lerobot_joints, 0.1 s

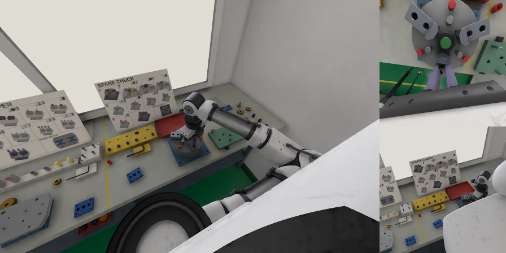R joints 98 87 -84 130 92 -96 10, 549 -200 976, 0 0 -100, 38 -93 0, 15. Torso joints 690. Base. Head -26 49. Camera 240 -34 1479, 60 -29 -75, -44 -90 0
{"j1.pos": 97.5, "j2.pos": 87.4, "j3.pos": -83.8, "j4.pos": 129.8, "j5.pos": 92.0, "j6.pos": -96.5, "j7.pos": 10.0, "grip.pos": 14, "t1.pos": 689.9, "forward.pos": 0.0, "left.pos": 0.0, "turn_left.pos": 0.0, "pan.pos": -25.8, "tilt.pos": 48.6}

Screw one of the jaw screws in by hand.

{"j1.pos": 97.5, "j2.pos": 87.4, "j3.pos": -83.8, "j4.pos": 129.8, "j5.pos": 92.0, "j6.pos": -96.5, "j7.pos": 10.6, "grip.pos": 0, "t1.pos": 689.9, "forward.pos": -0.1, "left.pos": 0.1, "turn_left.pos": 0.0, "pan.pos": -25.8, "tilt.pos": 48.6}
